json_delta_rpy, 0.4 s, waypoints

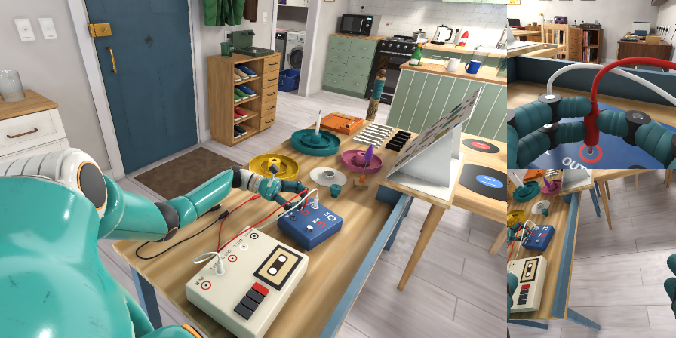R 432 -138 433, 51 62 -59, 64 -74 -22, 126, tips 0 -75 146, 12 74 147, -12 74 147. L 522 497 92, 80 -59 -9, -59 -81 -1, 5, tips 0 12 129, 12 -8 130, -12 -11 131. Base. Camera 180 -108 607, 24 82 -52, 97 -25 4

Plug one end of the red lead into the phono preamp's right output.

{"right": {"position": {"x": -0.4, "y": -0.8, "z": 0.7}, "rotation": {"roll": 0.0, "pitch": -0.2, "yaw": 0.0}}, "left": {"position": {"x": 3.8, "y": -2.9, "z": -8.4}, "grip": 0.00, "thumb": {"thumb_x": 0.0, "thumb_y": -14.7, "thumb_z": -9.5}, "index": {"index_x": 0.0, "index_y": 11.1, "index_z": -6.7}, "middle": {"middle_x": 0.0, "middle_y": 12.5, "middle_z": -7.2}}, "base": {"forward": -0.1, "left": -0.1, "turn_left": 0.0}}
